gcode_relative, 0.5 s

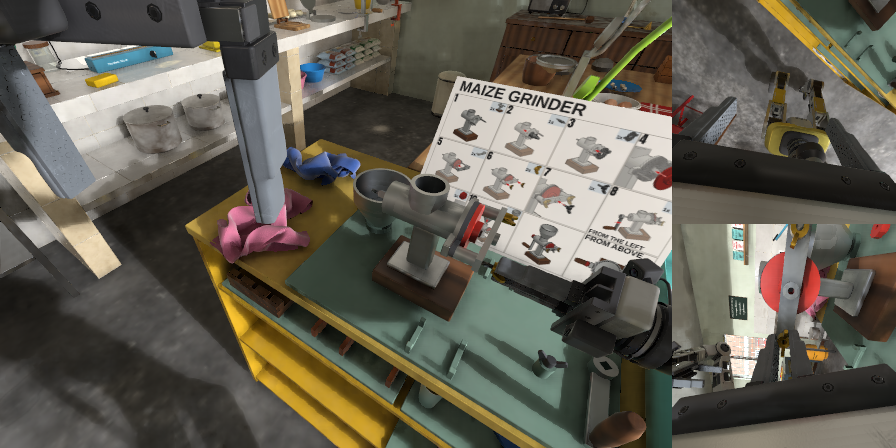R 404 -146 162, 42 91 -1, 31 -15 -94, 14. L 245 134 369, 0 0 -100, 0 -100 0, 110. Base. Camera 122 15 468, 73 13 -67, 18 -98 0

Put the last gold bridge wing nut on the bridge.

T1 G91 G1 X2.8 Y5.3 Z-0.1 A0.0 B0.0 C0.0 S0.3
